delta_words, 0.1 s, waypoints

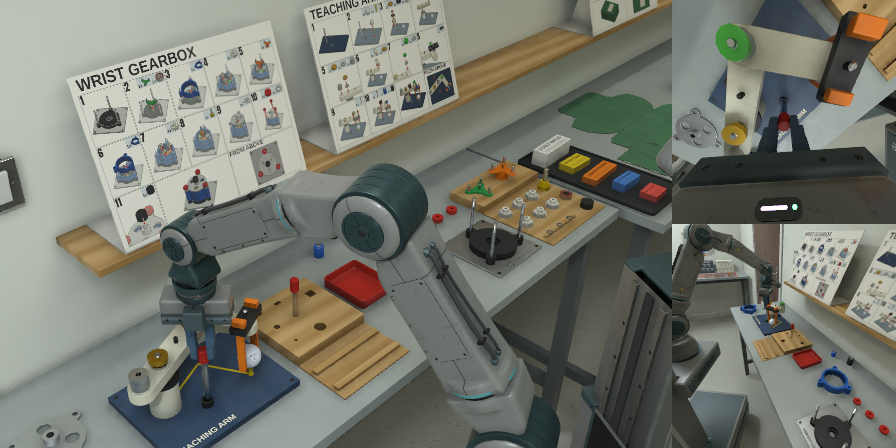R -225 855 954, -1 100 -1, 100 1 0, 16. Base. Camera 989, 0 54 84, 100 0 0

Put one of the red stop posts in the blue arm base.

R right 4 down 3 near 2 tipright 1 close 16 B500500499
